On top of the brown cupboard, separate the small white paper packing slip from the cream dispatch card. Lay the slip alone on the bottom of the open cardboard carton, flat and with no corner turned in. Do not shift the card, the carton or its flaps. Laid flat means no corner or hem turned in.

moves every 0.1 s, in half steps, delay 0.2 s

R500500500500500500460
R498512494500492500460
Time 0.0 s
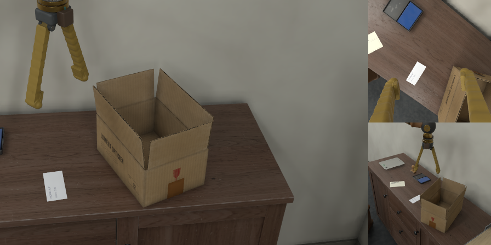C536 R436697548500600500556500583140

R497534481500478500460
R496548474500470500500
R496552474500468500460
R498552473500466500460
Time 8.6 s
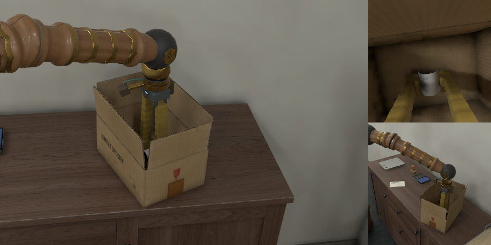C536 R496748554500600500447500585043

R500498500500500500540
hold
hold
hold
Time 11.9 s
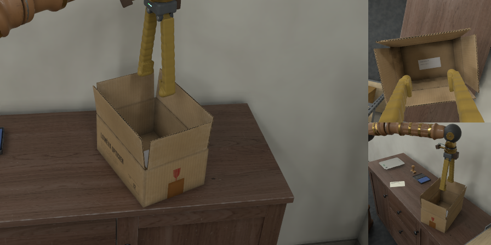C536 R496689554500600500447500585084

done
